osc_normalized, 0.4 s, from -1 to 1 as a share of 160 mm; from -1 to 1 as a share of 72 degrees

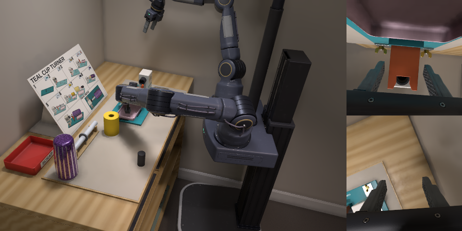R 518 -444 301, 30 -16 -94, -47 -88 0, 60. L 523 -134 81, -16 -90 -41, 99 -17 0, 66. Base. Camera 313 1292 892, 1 -84 -55, -99 -7 9

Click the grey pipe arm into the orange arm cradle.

[0.000, 0.000, 0.000, 0.000, 0.000, 0.000, -0.10, 0.085, 0.175, 0.370, 0.071, -0.034, 0.015, -0.19, 0.000, 0.000, 0.000]
